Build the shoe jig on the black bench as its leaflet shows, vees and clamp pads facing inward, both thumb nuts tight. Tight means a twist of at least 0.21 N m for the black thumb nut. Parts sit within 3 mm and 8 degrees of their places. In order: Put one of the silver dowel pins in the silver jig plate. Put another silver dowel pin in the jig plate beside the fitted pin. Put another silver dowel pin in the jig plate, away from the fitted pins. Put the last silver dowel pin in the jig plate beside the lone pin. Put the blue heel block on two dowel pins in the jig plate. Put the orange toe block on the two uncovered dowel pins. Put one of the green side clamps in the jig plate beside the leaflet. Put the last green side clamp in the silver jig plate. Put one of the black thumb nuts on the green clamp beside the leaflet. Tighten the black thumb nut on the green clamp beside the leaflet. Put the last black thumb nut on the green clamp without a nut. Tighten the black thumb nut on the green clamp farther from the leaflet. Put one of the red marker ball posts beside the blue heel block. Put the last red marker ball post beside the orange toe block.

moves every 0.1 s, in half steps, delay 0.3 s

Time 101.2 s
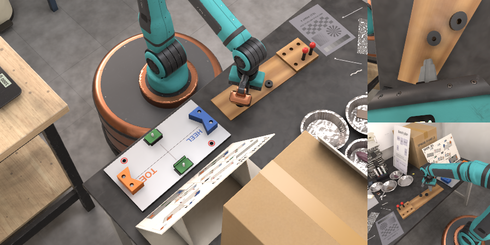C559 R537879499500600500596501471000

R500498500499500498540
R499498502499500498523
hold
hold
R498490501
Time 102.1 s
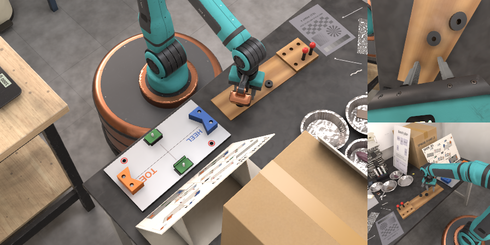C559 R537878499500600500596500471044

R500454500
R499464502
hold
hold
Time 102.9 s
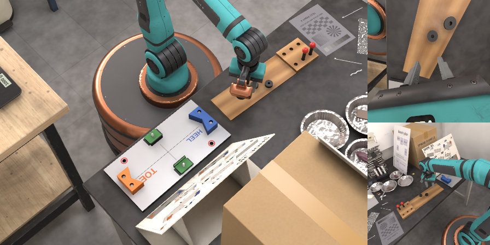C559 R537867499500600500596500471044

R501480504500498500500
R508470512500492500500
R518464524500482500500
R529470536500472500500
R536482545500464500500
R536502546500464500500
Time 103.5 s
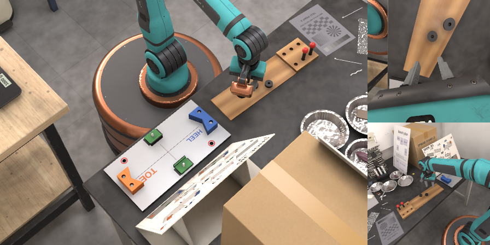C559 R537865499500600500596500473044

R532520542500470500500
R520528528500480500500
R511528516
R502520506
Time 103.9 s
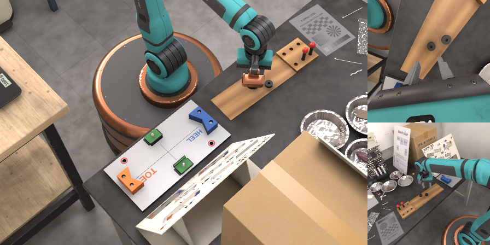C559 R543862506500600500600500492044

R500512502
hold
hold
hold
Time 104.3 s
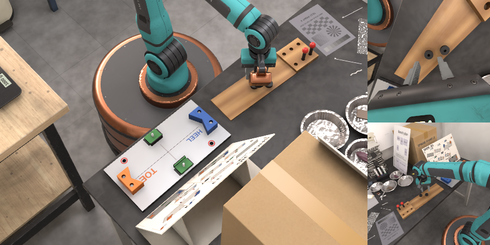C559 R546867510499600500600501501044

R498516502500498500500
R498536502
R498550502
R498550502
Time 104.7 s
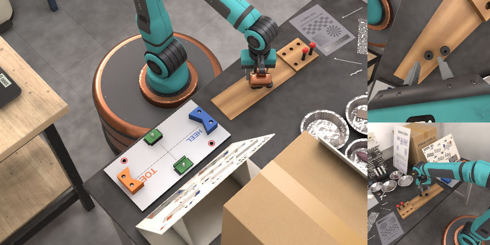C559 R546867510500600500600500501044

R498538502
R498526502500500498500
R500514500
hold
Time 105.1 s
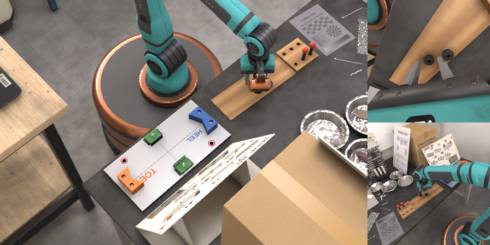C559 R546876510499600500600501501044

hold
R498498502500500500460
R498496502500500500460
R498498502500500500468
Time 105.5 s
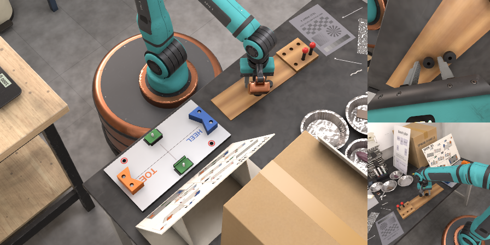C559 R546879510500600500600500502044

hold
hold
hold
R498482500
R496468498
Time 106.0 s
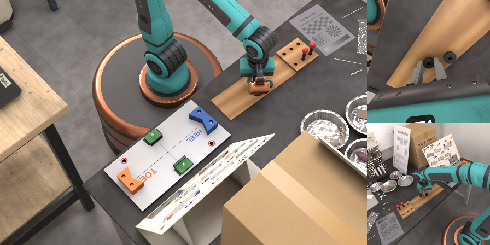C559 R546879510500600500600500502027

R488452486
R476446472500502500500
R457446447500504500500
R441450427500506500500
R428460412500506502500
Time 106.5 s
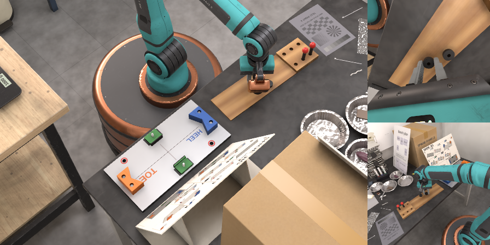C559 R546874509500600500600500501027

R421466400500506502500
R416472395498508502500
R413476392498508502500
R414480393498508502500
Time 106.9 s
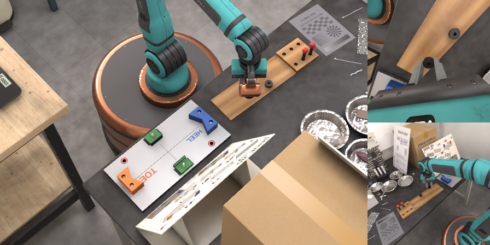C559 R537866498501600501600499498027

R414484392498506502500
R413486393498508502500
R412490392498508502500
R413492391498508502500
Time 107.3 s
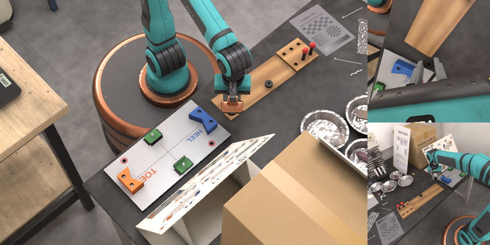C559 R522861479501600501600500494027

R413498392498506500500
R414500393498506500500
R415504395498508502500
R423510403498508502500
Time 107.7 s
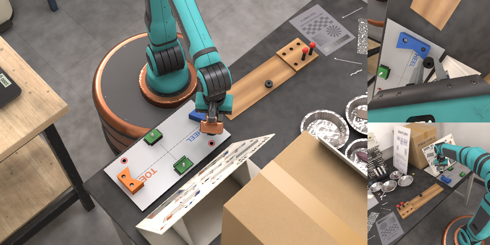C559 R507860460500600501599500489027

R431516413498506502500
R445524432
R457532450500504500500
R477534471
